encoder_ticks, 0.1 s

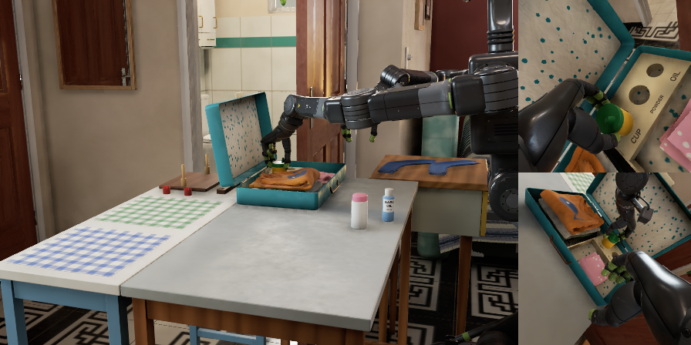R joints 77 70 -70 132 63 -64 40, 419 -206 152, 5 2 -100, 90 44 5, 62, tips 15 8 125, 21 85 125, 4 85 125, -13 86 122, -28 88 109. L joints 84 -7 -83 38 64 -52 24, 667 -97 74, 0 0 -100, -90 44 0, 44, tips 16 -14 124, 23 -75 125, 6 -72 125, -10 -43 56, -22 -42 50. Torso joints 248. Base. Camera 93 1668 460, 33 -92 -22, -94 -34 -2
2919,2840,1249,3555,2763,1319,2500,62,15,8,125,21,85,125,4,85,125,-13,86,122,-28,88,109,3009,1969,1099,2484,2771,1453,2318,44,16,-14,124,23,-75,125,6,-72,125,-10,-43,56,-22,-42,50,248,0,0,2048

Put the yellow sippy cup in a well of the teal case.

2919,2840,1249,3555,2763,1319,2500,62,15,8,125,21,84,125,4,85,125,-13,86,122,-28,88,109,3005,1968,1099,2480,2769,1457,2317,29,17,-26,123,23,-67,124,6,-67,124,-11,-42,56,-21,-41,51,248,0,0,2048
